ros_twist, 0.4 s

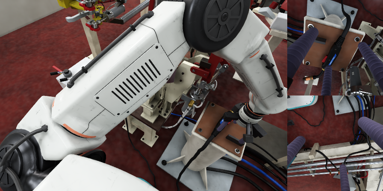R 445 -344 1102, 0 0 -100, 80 60 0, 116. L 557 -119 820, -1 0 -100, -47 88 1, 90. Camera 116 39 1437, 49 34 -80, 57 -82 0

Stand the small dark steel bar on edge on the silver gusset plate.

right_twist: {linear: {x: 0.000, y: 0.000, z: 0.000}, angular: {x: 0.00, y: 0.00, z: 0.00}}
right_gripper: {position: 0.116}
left_twist: {linear: {x: 0.070, y: -0.140, z: -0.090}, angular: {x: 0.01, y: -0.01, z: 0.12}}
left_gripper: {position: 0.090}
